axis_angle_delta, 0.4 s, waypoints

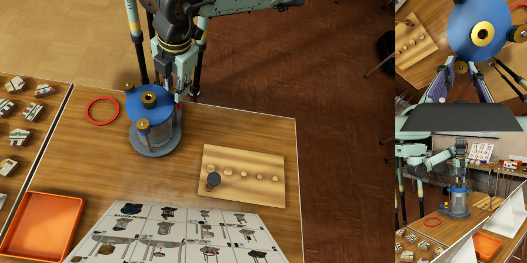R 547 87 988, 0 0 -100, -54 -84 0, 28. Base. Camera 883 134 1457, -43 4 -90, -8 99 8

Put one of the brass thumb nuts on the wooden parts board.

position: 0.0 0.0 0.0; rotation: 0.00 0.00 1.00 47.1; gripper: 1.8
base: 0.0 0.0 0.0
